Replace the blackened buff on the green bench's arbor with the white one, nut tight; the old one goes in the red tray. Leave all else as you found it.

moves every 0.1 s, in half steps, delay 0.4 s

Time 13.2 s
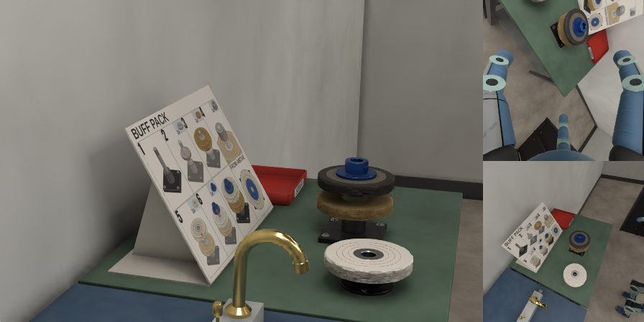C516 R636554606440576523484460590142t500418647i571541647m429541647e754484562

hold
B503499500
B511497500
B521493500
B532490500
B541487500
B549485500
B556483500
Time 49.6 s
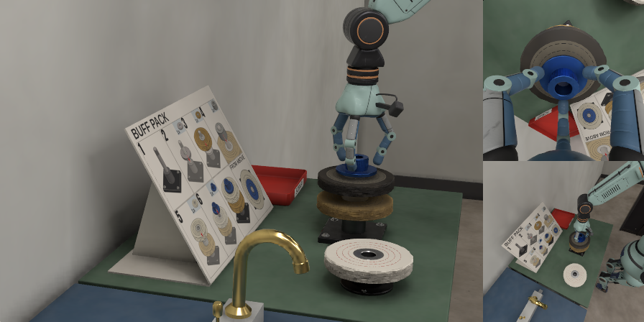C516 R561604627500600500400500497062t500461646i534519646m466519646e633490632

R500500500500562500500
hold
hold
R500500500500500500500
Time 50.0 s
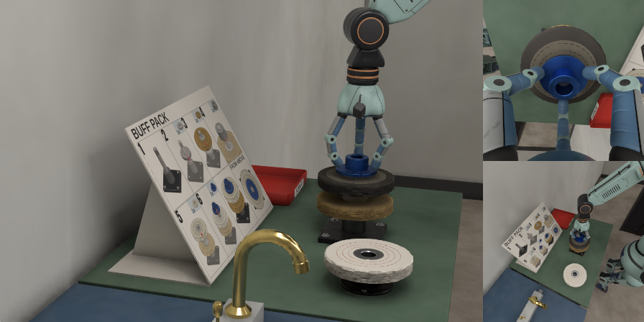C516 R561604627500600500430500571062t500461646i534519646m466519646e633489632

hold
hold
R500500500500498500500t500505500i495497500m505498500
R500500500500494500500t500511500i490494500m510495500
R500500500500488500500t500511500i490494500m510495500
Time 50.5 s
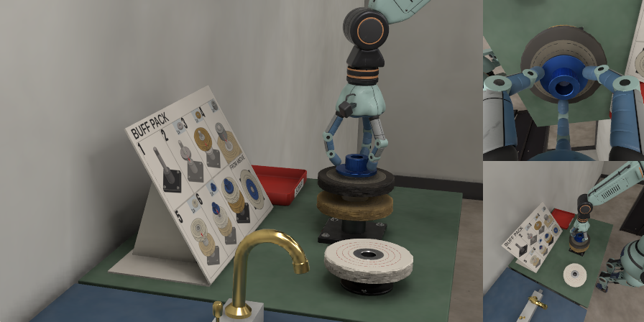C516 R561604627500600501444500583062t500461646i534519646m466519646e633490632

R500500500500482500500t500511500i490495500m510494500
R500500500500468500500t500505499i493496498m507496498
R500500500500450500500t500511496i484491493m516491493
R500500500500424500500t500519490i475484485m527486485
R500500500501402498500t500517492i478485487m525488487
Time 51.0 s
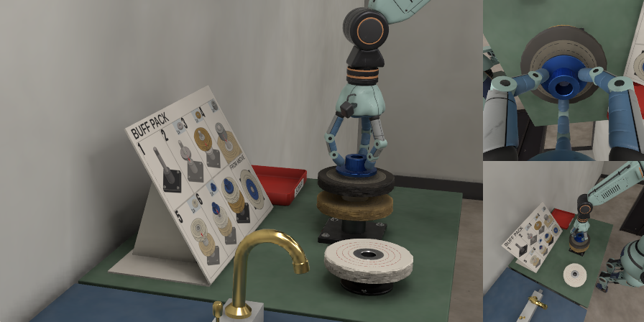C516 R561604627500600501440500580045t500470646i527515646m474515646e633490632

R500498500501392498500t500514494i482487490m521491490
R500498500500392500500t500516493i479486488m524490488
R501498498500390500500t500518491i477484486m527488485
R501498498502390501500t500520490i476483485m528488484
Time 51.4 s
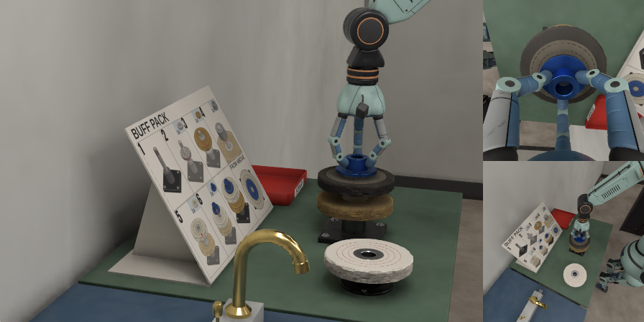C516 R561604627500600500414500552037t500474646i523514646m475512646e633489632

R501498498502390501500
R501498498500392500500t500520491m528488485
R501498498501392498500
R501498498502392499500
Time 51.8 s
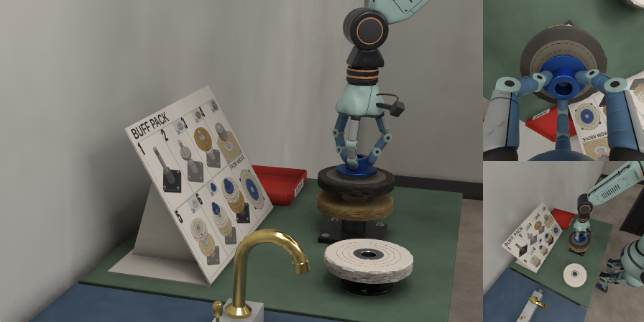C516 R561604627500600500404500473037t500474645i522514645m476512646e633490633

R501498498502390501500
R501498498500390500500
R501496498500392500500
R501496498502392501500m528489485
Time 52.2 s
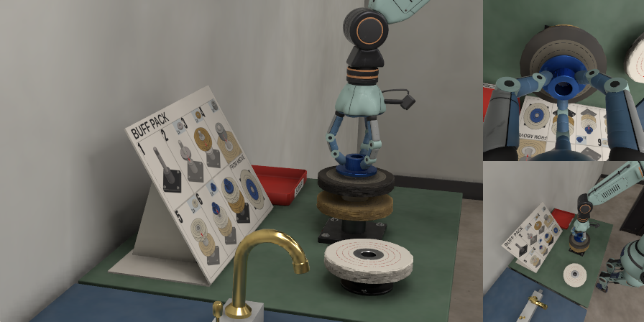C516 R561604627500600500454500411037t500474645i522513645m476512646e633490633

R501494498502392501500
R501494498502392501500
R501496498501390498500
R500496500501398498500
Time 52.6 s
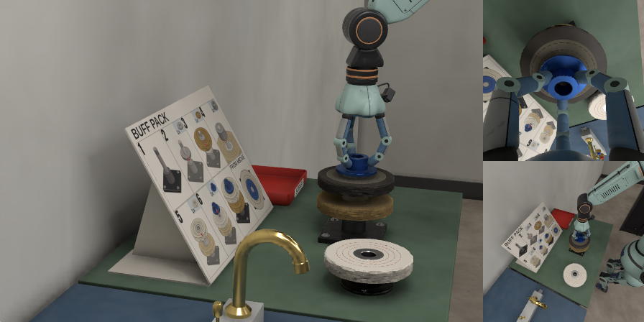C516 R561604627500600499535499406037t500474645i523513645m476512646e633490633

R500498500500438500500
R502498501499478502500
hold
hold
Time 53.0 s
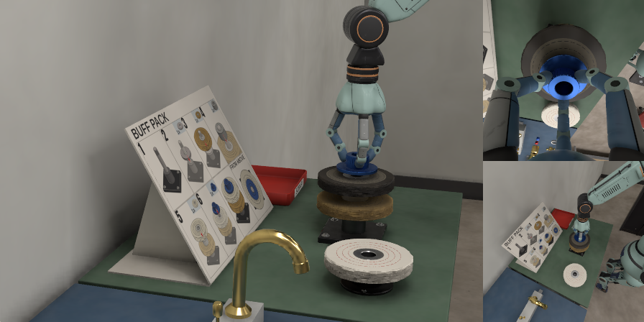C516 R561603627500600500592500462037t500474645i524512645m477513645e633489632

R499480502500504500500
R498460508500508500500
R494452527500516500500
R487456548501524498500
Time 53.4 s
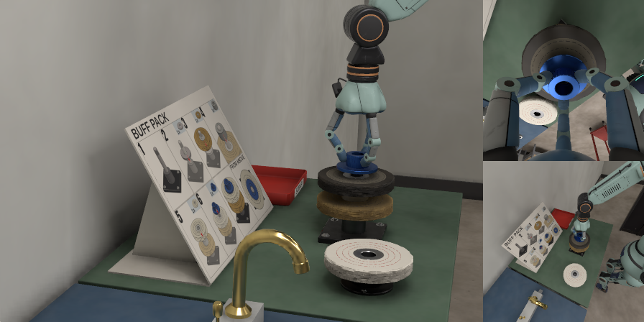C516 R561602627500600500599500489037t500474645i524512645m477513645e634489633

R480470573501528498500
R475488591500532500500
R474516592500534500500
R477540585502536501500
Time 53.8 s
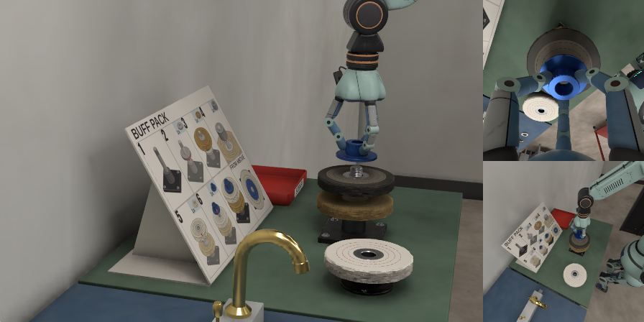C516 R560595630500600500598500482037t500474645i524512645m477513645e637488633

R481566571502536501500
R483582557502534501500
R486592546502534501500
R489596536502536501500
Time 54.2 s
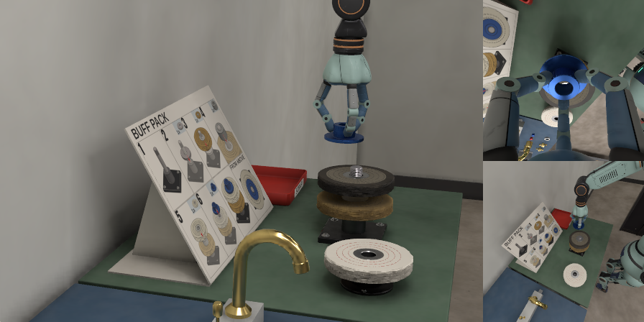C516 R555593648500600499592499460037t500474645i524512645m477513645e633490638

R491596529502534501500
R493592523499530502500
R496578513499522502500i473485486m526487486
R499564504502512501500
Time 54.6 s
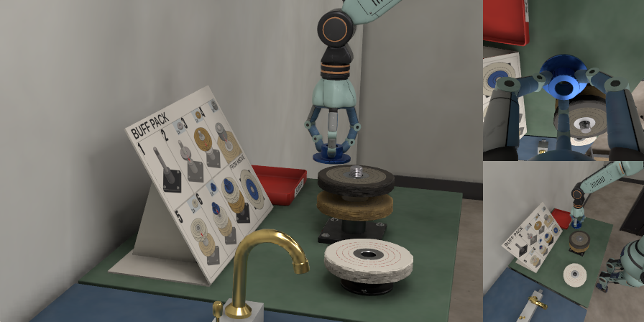C516 R552610661500600499578499437037t500474645i524512645m478513645e622497644

R500548500502504501500
R501534498
R500518500
R500504500
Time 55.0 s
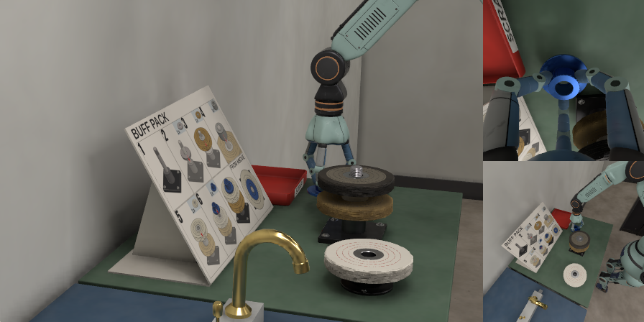C516 R550630667500600499562499422037t500474645i524512645m478513645e612506649

hold
hold
hold
R500502500
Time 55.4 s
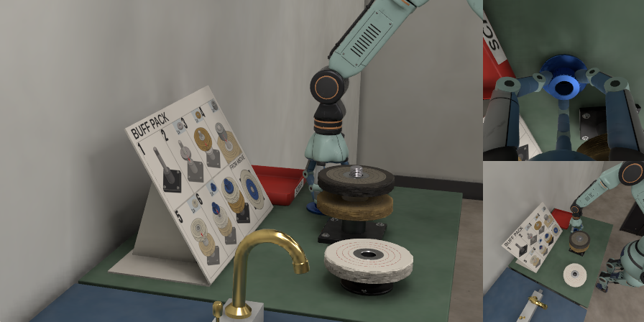C516 R550638667500600500561500420037t500474645i524513646m477513645e608510650

R500506500
R500508500
R500498500i473485485
hold
hold
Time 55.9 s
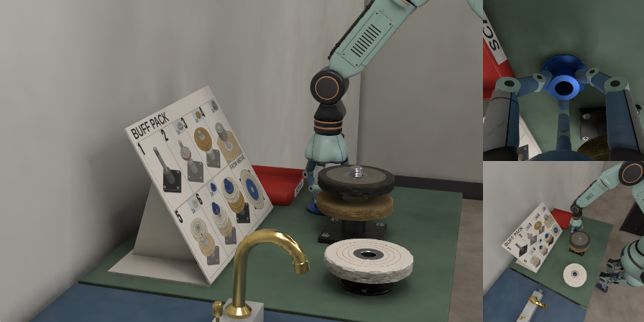C516 R550638667500600500561500421037t500474645i524513646m477513645e608510650

hold
hold
hold
Rt500514494i480489490m519490491
